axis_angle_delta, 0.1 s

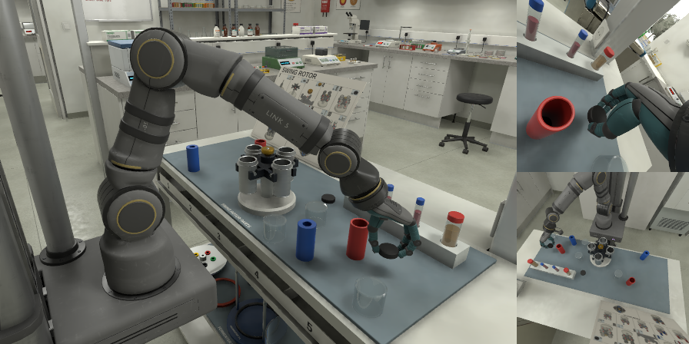R 431 -287 69, 1 0 -100, 76 -65 1, 29, tips 13 19 104, 18 61 105, 3 60 105. Base. Camera -66 -589 462, 51 75 -42, 83 -56 1

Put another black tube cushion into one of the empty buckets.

position: -0.1 2.9 4.9; rotation: 0.06 0.14 0.99 0.5; gripper: 1.5; thumb: 0.1 1.1 -0.3; index: 0.0 -0.8 -0.2; middle: 0.0 -0.3 -0.1
base: 0.0 0.0 0.0
